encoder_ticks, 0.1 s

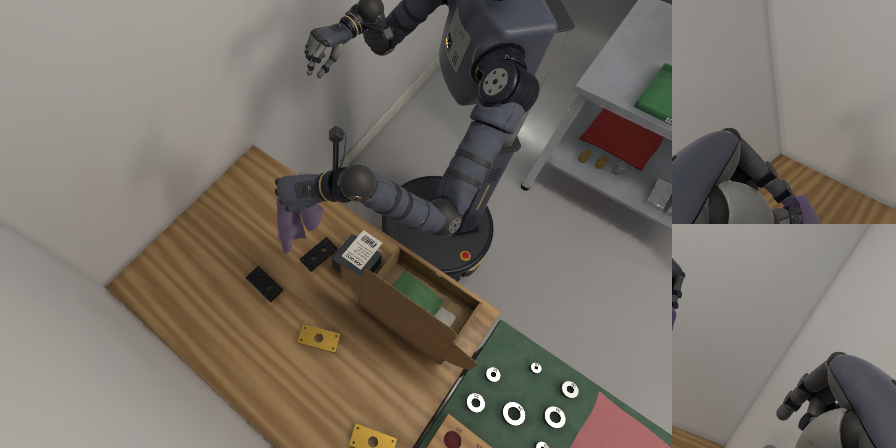R joints 31 13 -31 136 13 -72 24, 495 3 503, 58 42 -70, 62 34 71, 13, tips 15 27 124, 15 67 126, 7 44 74, -10 40 66, -22 39 60. L joints 40 39 6 99 59 -84 28, 609 338 502, 26 -54 -80, -97 -16 -21, 0, tips 16 -39 125, 17 -52 126, 7 -45 63, -10 -43 56, -22 -42 51. Torso joints 901. Base. Camera 533 897 1386, -2 -45 -89, -99 15 -5
2395,2191,1694,3601,2194,1232,2318,13,15,27,124,15,67,126,7,44,74,-10,40,66,-22,39,60,2504,2490,2114,3178,2716,1090,2363,0,16,-39,125,17,-52,126,7,-45,63,-10,-43,56,-22,-42,51,901,0,0,2048

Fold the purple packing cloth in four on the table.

2397,2188,1690,3596,2196,1236,2317,13,15,27,125,15,67,126,7,44,75,-10,40,66,-21,39,59,2514,2481,2100,3173,2712,1093,2362,1,17,-58,118,19,-34,118,7,-45,62,-10,-43,56,-21,-41,52,901,0,0,2059
